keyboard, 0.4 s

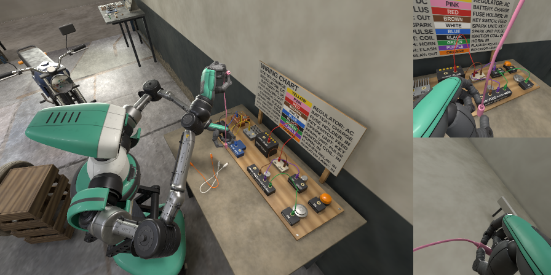R 46 363 645, 85 0 53, -33 -77 54, 0, tips 19 36 106, 19 56 107, 6 45 62, -10 43 56, -22 42 51. L 29 779 679, 20 73 -65, -96 0 -30, 11, tips 18 -28 107, 18 -66 108, 6 -43 74, -10 -40 66, -21 -39 60. Base. Camera 984, -6 72 69, 100 8 0

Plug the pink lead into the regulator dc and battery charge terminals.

R> thumb -2 1 -1 L> x3 thumb 0 -3 0 index 0 3 0
